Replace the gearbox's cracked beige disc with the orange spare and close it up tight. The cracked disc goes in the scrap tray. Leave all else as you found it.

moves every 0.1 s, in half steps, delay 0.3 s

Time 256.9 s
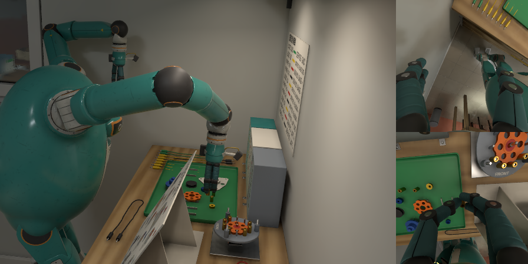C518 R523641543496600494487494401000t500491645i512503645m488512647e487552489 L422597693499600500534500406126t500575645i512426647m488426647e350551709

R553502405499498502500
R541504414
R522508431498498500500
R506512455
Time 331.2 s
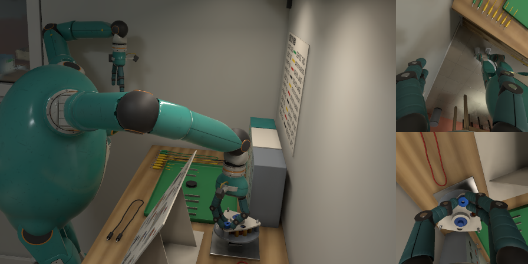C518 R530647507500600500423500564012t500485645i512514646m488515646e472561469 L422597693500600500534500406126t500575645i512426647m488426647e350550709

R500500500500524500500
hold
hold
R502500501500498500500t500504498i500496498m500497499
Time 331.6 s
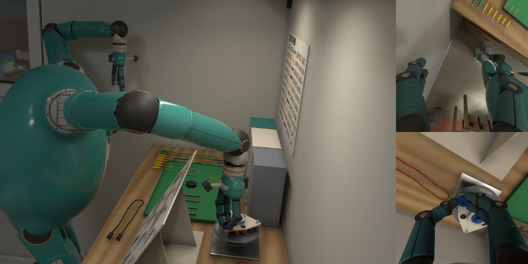C518 R530647507500600500465500594012t500485645i512513646m488515646e472561469 L422597693499600500534500406126t500575645i512426647m488426647e350550709

R502500501500486500500t500501500i500499500m500499500
R502500501500446500500t500499500i500502500m500502500e500494502 Le500500498
R502502501500406500500t500498500i500503500m500503500
R503502503500388500500t500497500i500503500m500504500
R500500502500386500500m500502500
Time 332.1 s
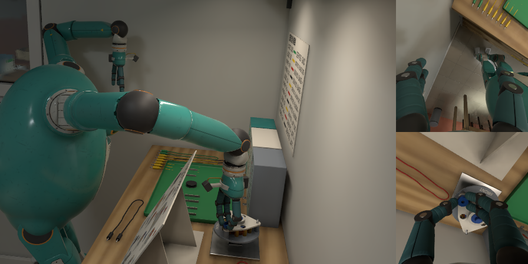C518 R530647507500600500457500590014t500484645i512514646m488515646e472560469 L422597693499600500534500406126t500575645i512426647m488426647e350550709

R500500502500386500500
R499500502500384500500
R499500502500384500500i500502500m500501500e500496500
R498500500500386500500
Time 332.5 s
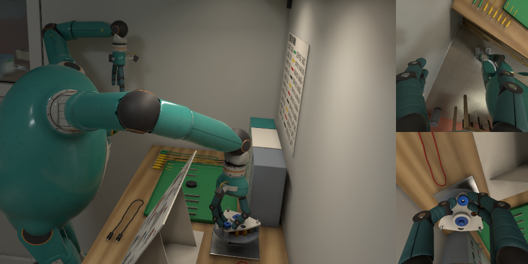C518 R530647508500600500404500529020t500481645i512518647m488518646e472561469 L422597693499600500534500406126t500575645i512426647m488426647e350550709

R500498502500386500500t500499500
R498502500500384500500m500501501
R498500500500384500500
R496500501500386500500
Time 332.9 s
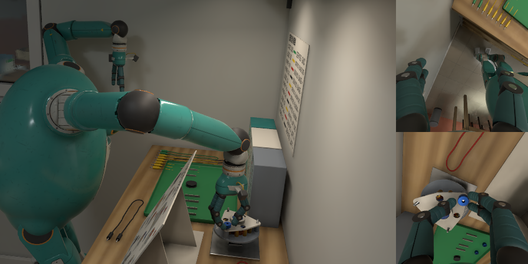C518 R530647508500600500416500446021t500481645i512519647m488518646e472561469 L422597693499600500534500406126t500575645i512426647m488426647e350550709

R498500500500386500500t500499500m500501500e500496500
R498500499500384500500 Le500508500
R498500499500384500500e496500501
R497502497500386500500
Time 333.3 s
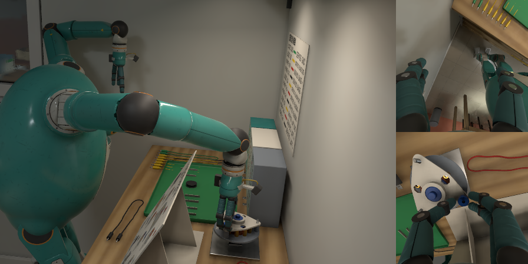C518 R529647509500600500487500401023t500480645i512520647m488519647e472561469 L422597693499600500534500406126t500575645i512426647m488426647e350550709

R502492500502386500500
R498504499499384502500
R500502498498384500500
R500500498500384500500
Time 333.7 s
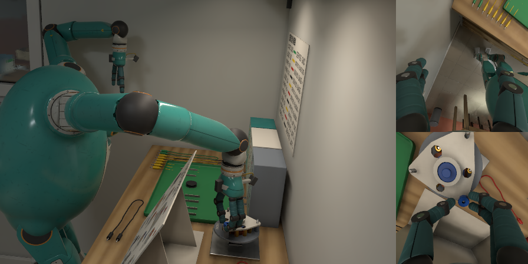C518 R529647508501600500567500426024t500479645i512520647m488520647e471562468 L422597693500600500534500406126t500575645i512426647m488426647e350551709

R500500498500384500500e498498499
R501500498500394500500
R501500498500434500500
R500504498500476502500
